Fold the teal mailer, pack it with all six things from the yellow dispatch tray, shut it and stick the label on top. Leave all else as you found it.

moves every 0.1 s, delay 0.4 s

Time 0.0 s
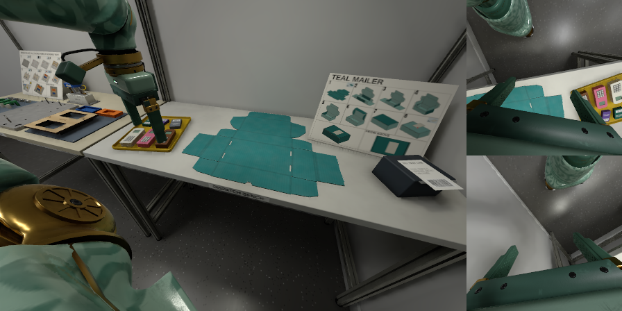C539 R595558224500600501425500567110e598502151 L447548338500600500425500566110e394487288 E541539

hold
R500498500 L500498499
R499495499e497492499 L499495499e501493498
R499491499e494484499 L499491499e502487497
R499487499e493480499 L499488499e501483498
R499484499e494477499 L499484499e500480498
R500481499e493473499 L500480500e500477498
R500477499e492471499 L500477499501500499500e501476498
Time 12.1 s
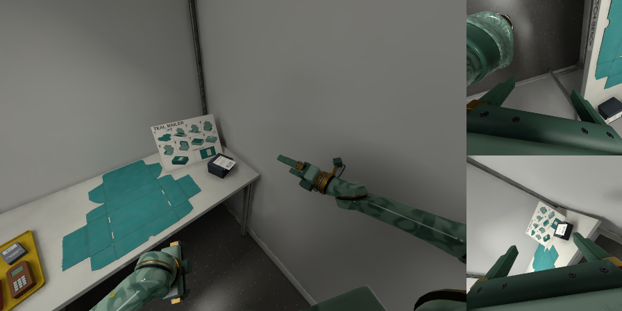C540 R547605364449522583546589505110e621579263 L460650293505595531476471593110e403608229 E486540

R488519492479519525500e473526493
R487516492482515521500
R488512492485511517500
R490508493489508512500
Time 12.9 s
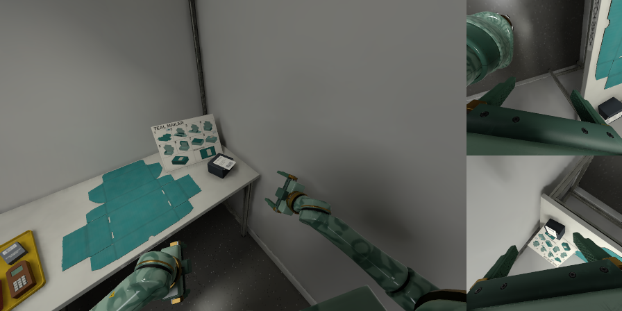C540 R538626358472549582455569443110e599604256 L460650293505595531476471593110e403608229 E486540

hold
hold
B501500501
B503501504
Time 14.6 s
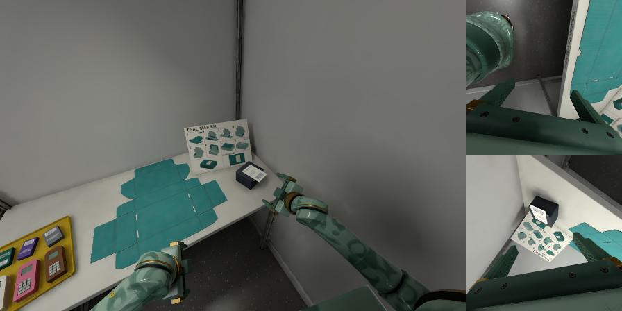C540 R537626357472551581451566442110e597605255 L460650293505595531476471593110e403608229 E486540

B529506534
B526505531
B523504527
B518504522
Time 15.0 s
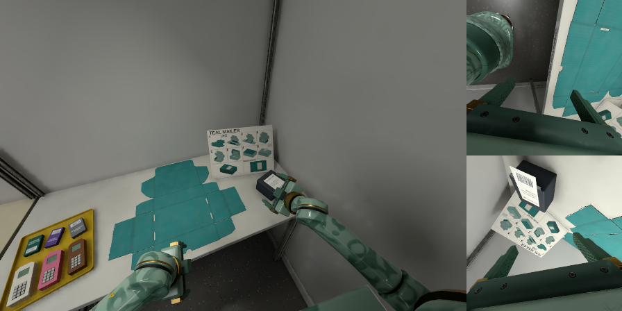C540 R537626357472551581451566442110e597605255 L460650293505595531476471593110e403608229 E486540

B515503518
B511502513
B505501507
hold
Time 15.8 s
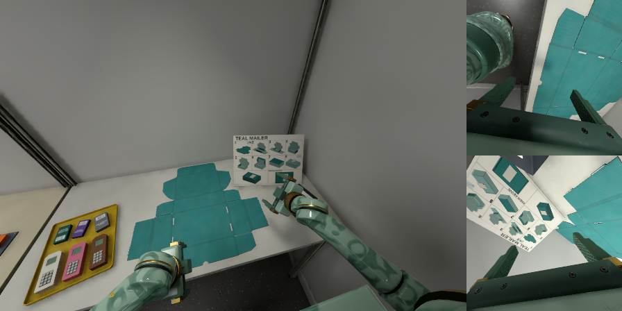C540 R537626357472551581451566442110e597605255 L460650293505595531476471593110e403608229 E486540

E513516
E533540
E550561
E553565
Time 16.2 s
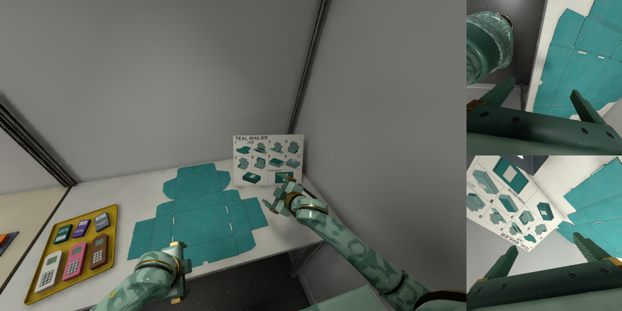C540 R537626357472551582451566442110e597605255 L460650293505595531476471593110e403608229 E486540

E539547
hold
hold
hold
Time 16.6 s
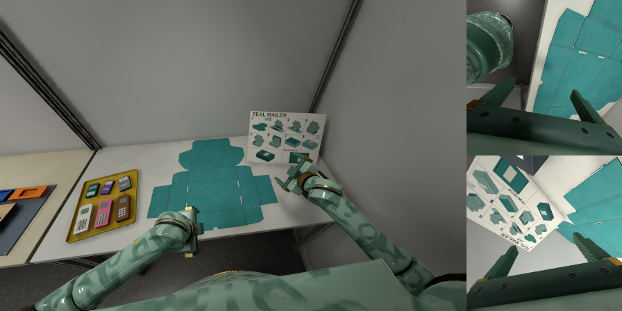C552 R558623351487551585442566452110e600602241 L471646302510595530493471595110e404605248 E496552

hold
hold
hold
R484510503494503506460
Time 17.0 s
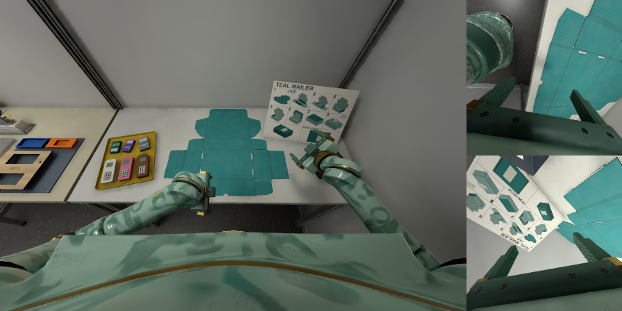C557 R567621348493551586439566456110e600600235 L476645305512595529500471596110e405603256 E500557

R469521506488505513460 L501500500
R462524507485506515460 L500500501
R462524507485506515460 L500500501
R463523506485506515460
R463523506485506515470 L501500500
R463523506486506514500 L501500501
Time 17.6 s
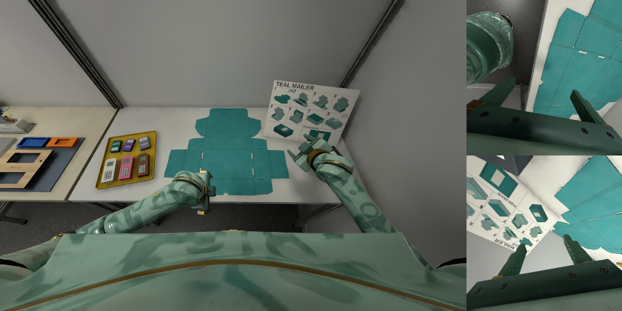C557 R558628350490559580429552453055e590606241 L477645305512595529500471596110e406604257 E500557

R462523506486506514500 L501500501
R463522506485506515500
R463521506485505515500 L501500500500501500500
R463521506486505515500
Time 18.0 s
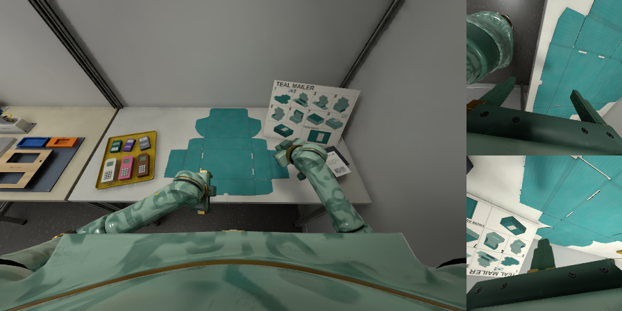C557 R541638353482573566415522452000e575610251 L477645305512595529500471596110e406604257 E500557

R463521506486506515500 L501500501
R463521506486506514500
R463521506486506514500
R463520507486506515500 L501499500
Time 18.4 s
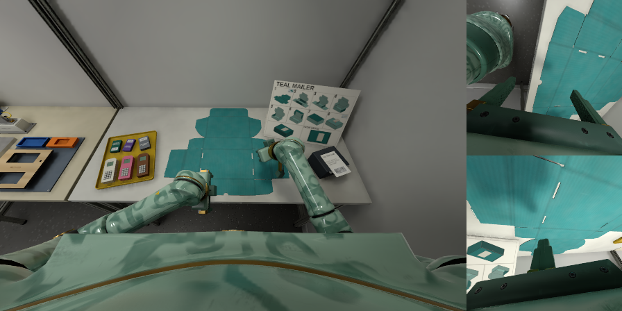C557 R524649356469580551410492458000e562609260 L477645306512595529500471596110e406604257 E500557

R466519506486506514500 L501500501
R477517504490504509500 L501500501
R487515502495502505500
R496514501 L501500500
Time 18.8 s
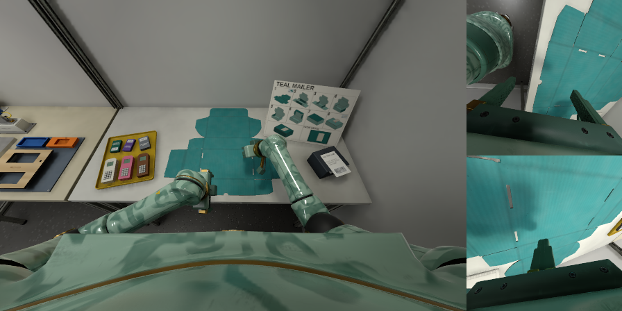C557 R507659359455581536411463472000e551605271 L477645306512595529500471596110e407604257 E500557

R500513500
R501508500
R501505499500500500500
R501505499 L500500501
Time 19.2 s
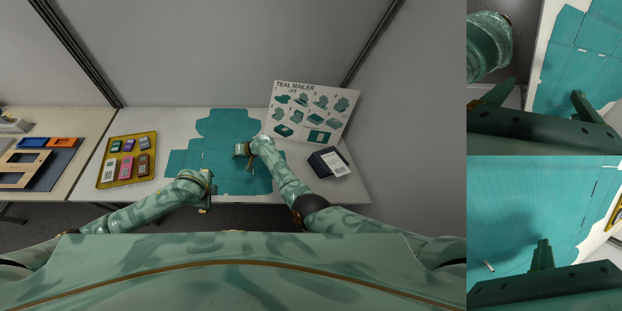C557 R498666361446579528416449482000e546600279 L478645306512595529500471596110e407604258 E500557

hold
hold
hold
hold
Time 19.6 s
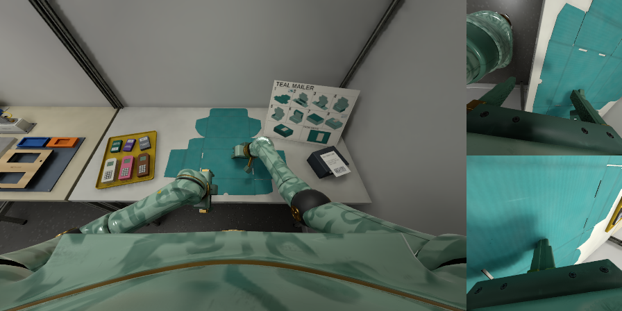C557 R498668361445578529416448482000e546600280 L478645307512595529501471596110e407604258 E500557

L500499502
hold
L500500501
hold
hold
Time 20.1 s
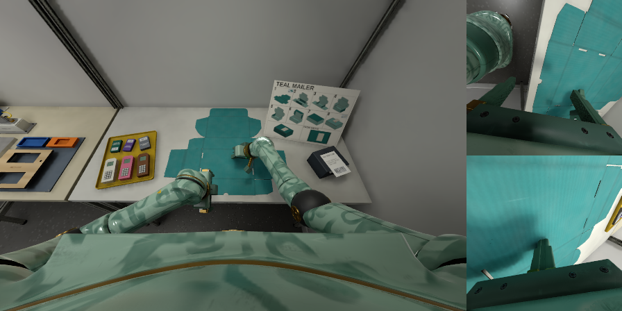C557 R498668361445578529417448482000e546600280 L478645307512595529501471596110e407604258 E500557

R499506494497500499500
R498506489495500499500
R496506483494500499500
R496506481493500499500
R495506481492499499500
R496506481492499499500
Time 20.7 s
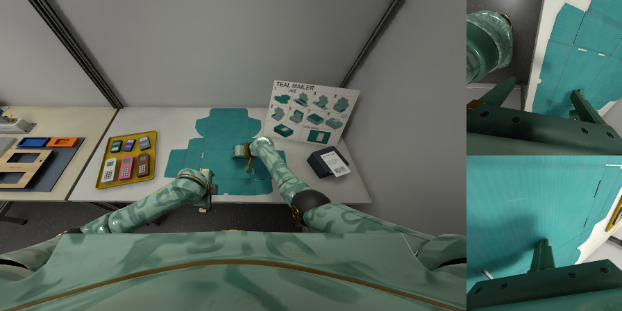C557 R497668360445579527416448483000e546600279 L478645307512595529501471596110e407604258 E500557

R496506481492500499500
R496505481492500499500
R496505481493499499500
R496505482493499500500
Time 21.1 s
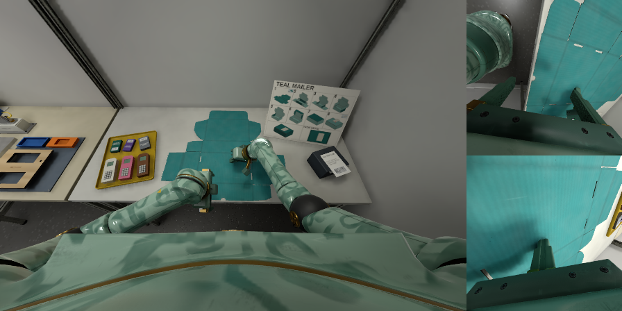C557 R495668354445581520416446488000e545602276 L478645307512595529501471596110e407604258 E500557

R498505488
hold
R500504496
hold
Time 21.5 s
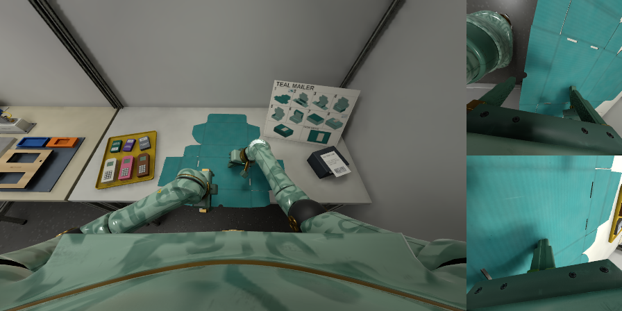C557 R493668347445583512416445494000e544603273 L478645307512595529501471596110e407604258 E500557

hold
R500505497 L491521499500501500500
R500506497 L484542498500502500500
R500507497 L486543499501502500500
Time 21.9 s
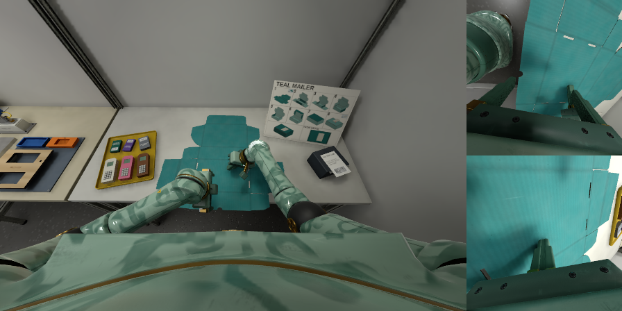C557 R493668345445583510417445495000e544603273 L478645307512595529501471596110e407604258 E500557

L491537500503501500500
R501508497 L496533500503500500500
L499529501503500500500
R500509497 L500518507
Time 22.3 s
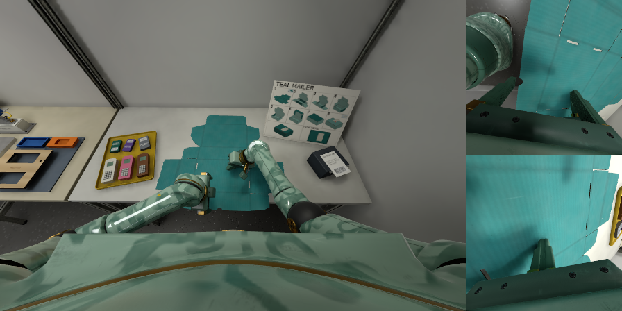C557 R493668345445583509417445495000e544603273 L474657306513595529502471596110e403602256 E500557

L500506513501500499500
L500497513
L499492510
L500487508
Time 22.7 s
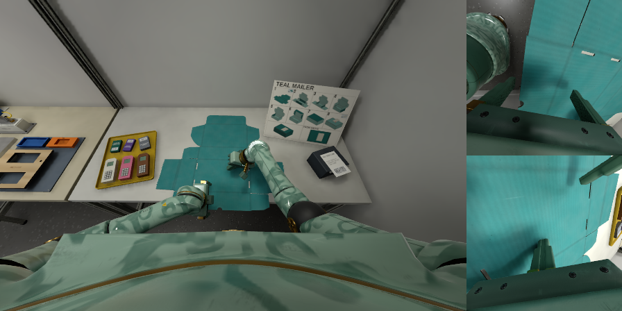C557 R493668345444583509417445495000e543603274 L473671307513594533503467594110e404603255 E500557

L500484509
L500482512
R500509497 L500483514501500500500
L502484517499499500500
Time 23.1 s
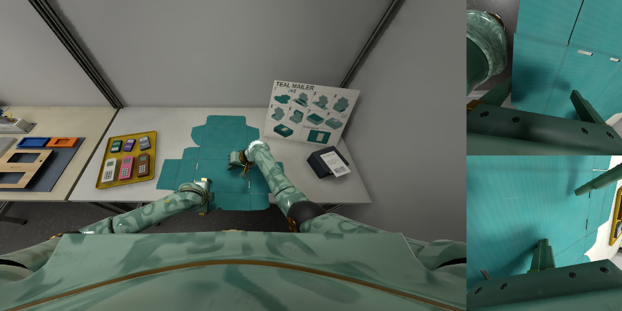C557 R493668346444583510417445495000e543603274 L473669311513594532503467594110e404603257 E500557

L502485520497499500500
L502486526496499499500
L502488527495499499500
L501486529497498500500
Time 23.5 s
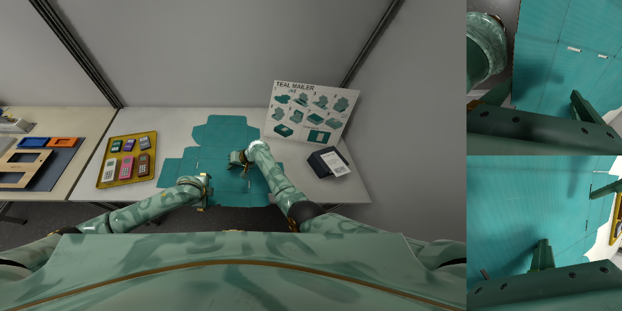C557 R493668346445583510417445495000e544603274 L473662314513594531504468595110e404602260 E500557

L500486528
R501509496 L501490528
L501495528
L500499528
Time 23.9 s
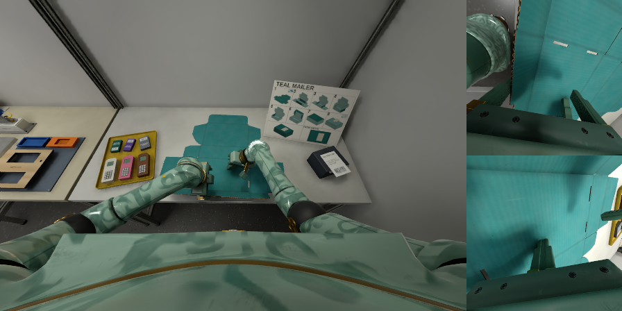C557 R493668346444583510417445495000e544603274 L473656323513596523504476597110e407600269 E500557

L500502526
L500502517
hold
hold
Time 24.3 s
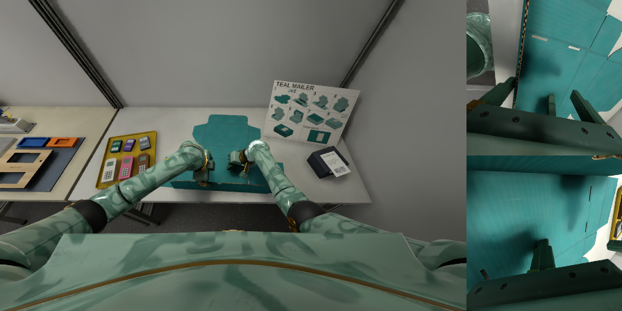C557 R493668346444582510417445495000e544603274 L474654334513596523503476597110e411598276 E500557

hold
L500501506501502500500
L500502509501504500500
L500502509500504500500
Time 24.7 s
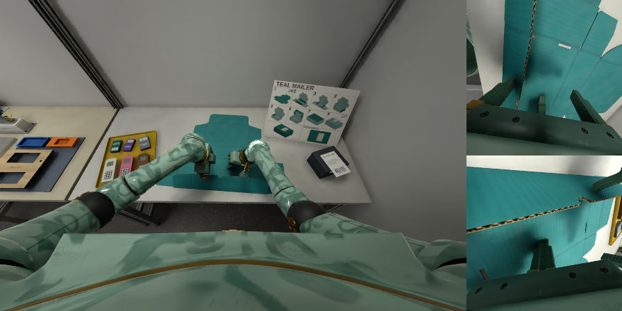C557 R493668346444582510417444495000e544603274 L474654339513596523503476597110e413597278 E500557

L500504507
L500505506501500500500
L499505506
L499505506
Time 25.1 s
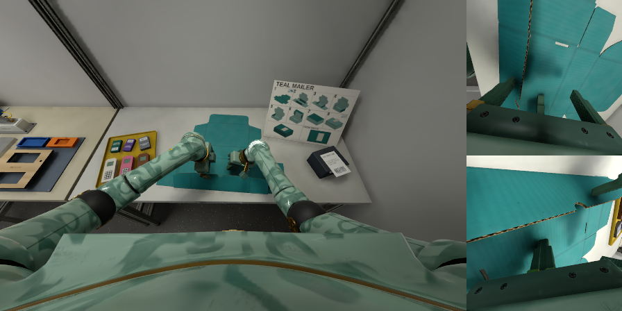C557 R493668346444582510417444495000e543603274 L474655341514597522507477597110e413597280 E500557

L499506506
L500507507
L499508507
L499509507
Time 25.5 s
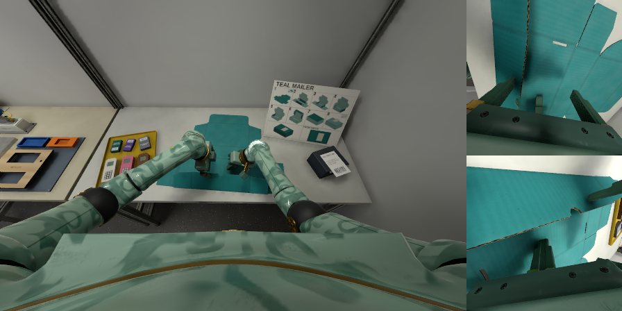C557 R493668346444582510417444495000e543603274 L474656343514597522507477597110e415597281 E500557

L499510507
L499510507
L499511507
L499512507
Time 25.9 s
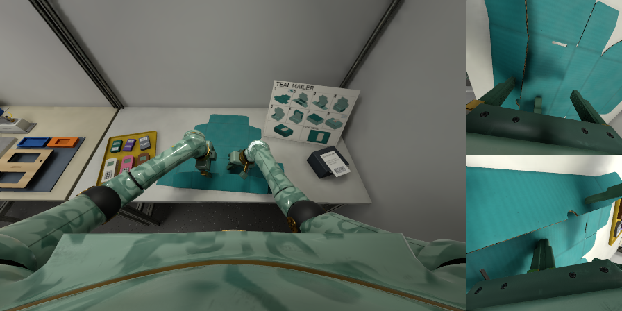C557 R493668346444582510417445495000e543603274 L474658344514597520507479597110e416596282 E500557

L499513507
L499512507
L499511506
L499504500
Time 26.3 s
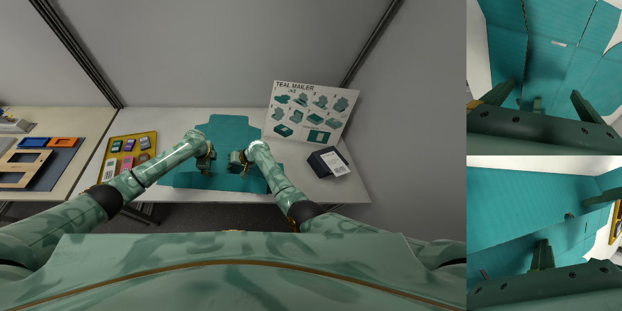C557 R493668346444582511417445495000e543603275 L474659345513597519507480598110e417596283 E500557

L498496492
L498490481
L498488472
L497495468
